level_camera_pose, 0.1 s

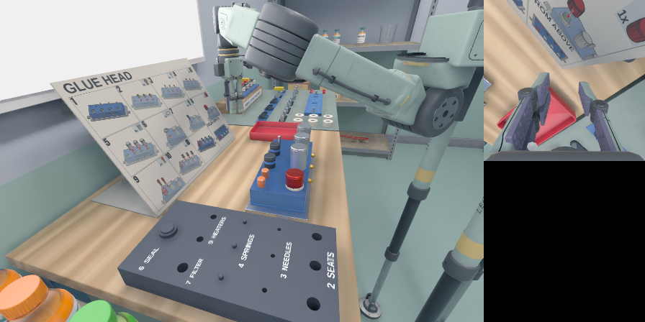R -43 204 748, 0 100 -4, -50 3 86, 39. Base. Camera 277, -3 48 88, 100 6 0
R489551437500600496450503586039 B500500500

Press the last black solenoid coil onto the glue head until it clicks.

R484551449497600492421503561039
